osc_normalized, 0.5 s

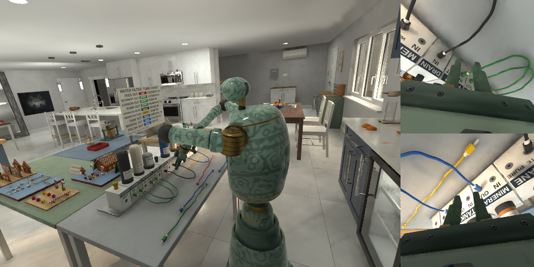R 547 -242 131, 48 -11 -87, 51 84 18, 24. L 516 28 119, 45 14 -88, -59 79 -18, 24. Base. Camera -146 976 654, 42 -86 -27, -91 -42 -8

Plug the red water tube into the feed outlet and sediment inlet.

[-0.204, -0.366, -0.029, -0.061, 0.068, -0.448, 0.56, -0.267, -0.035, -0.057, 0.066, 0.070, 0.529, 0.56, 0.000, 0.000, 0.000]
